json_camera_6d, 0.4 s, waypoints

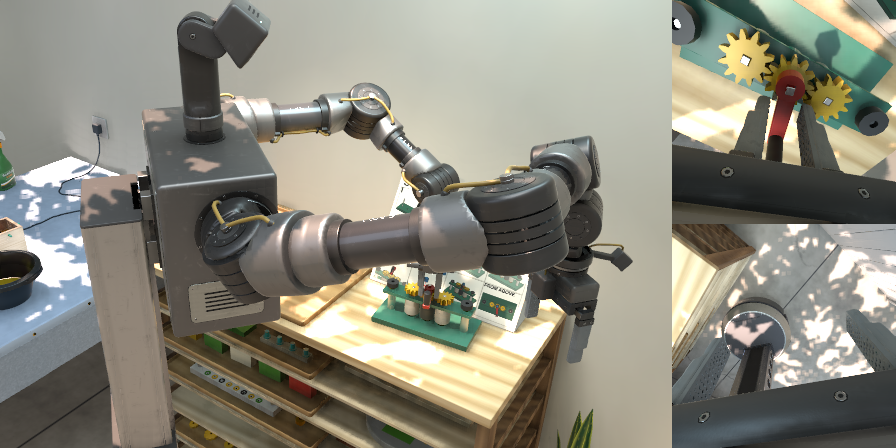R 344 171 1078, -2 88 47, 30 46 -84, 110. L 224 162 1633, -2 88 47, 97 13 -20, 27. Base. Camera 1029, 2 -88 -47
{"right": {"position": [0.344, 0.171, 1.078], "rotation": [0.954, -0.129, 0.272, 0.300, 0.456, -0.838], "gripper": 0.110}, "left": {"position": [0.224, 0.162, 1.633], "rotation": [0.238, -0.455, 0.858, 0.971, 0.125, -0.203], "gripper": 0.027}, "base": [0.000, 0.000, 0.000]}

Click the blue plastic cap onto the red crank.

{"right": {"position": [0.344, 0.171, 1.078], "rotation": [0.954, -0.129, 0.272, 0.300, 0.456, -0.838], "gripper": 0.110}, "left": {"position": [0.204, 0.119, 1.632], "rotation": [-0.006, -0.472, 0.882, 1.000, 0.009, 0.012], "gripper": 0.032}, "base": [0.000, 0.000, 0.000]}
